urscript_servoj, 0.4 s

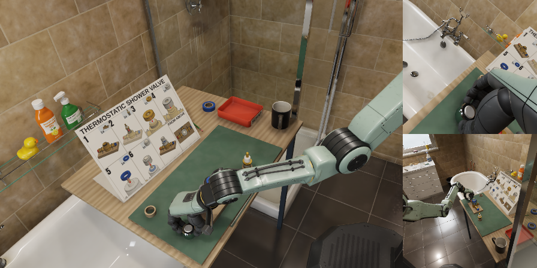R joints -43 38 60 -26 -71 45, 660 440 864, 0 0 -100, 100 0 0, 33, tips 20 29 148, 31 81 150, 8 82 150, -14 52 67. Torso joints 669. Camera 342 872 1691, 36 -67 -65, -91 -41 -9
servoj([-0.7429, 0.6572, 1.0483, -0.4451, -1.2350, 0.7889])
rq_move(181)
set_thumb([0.020, 0.029, 0.148])
set_index([0.031, 0.081, 0.150])
set_middle([0.008, 0.082, 0.150])
set_ring([-0.014, 0.052, 0.067])
set_torso([0.669])

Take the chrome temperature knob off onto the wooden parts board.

servoj([-0.7425, 0.6554, 1.0415, -0.4468, -1.2248, 0.7935])
rq_move(213)
set_thumb([0.023, 0.047, 0.144])
set_index([0.030, 0.072, 0.147])
set_middle([0.008, 0.074, 0.147])
